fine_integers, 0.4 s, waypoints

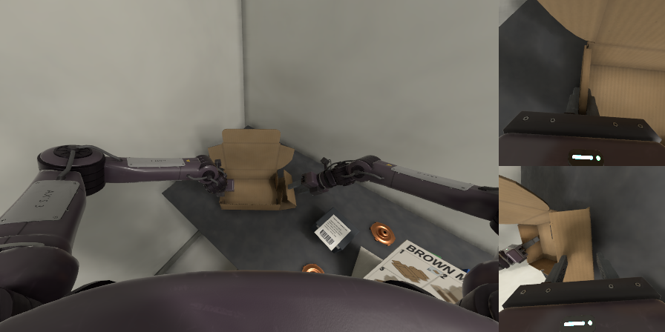R 486 -202 73, 15 62 -77, -2 -78 -63, 56. L 521 118 22, 40 0 -91, -1 -100 -1, 9. Base. Head 0 53. Camera 129 -1 713, 60 0 -80, 0 -100 0
48591,-20247,7348,-24584,871,-1788,5596,52080,11806,2249,-30696,147,-6491,908,0,0,0,-2,9209

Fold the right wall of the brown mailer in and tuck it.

48591,-22247,5848,-24974,361,-386,1598,51957,11663,1665,-30485,122,-6756,0,-3,8,6,1,9209
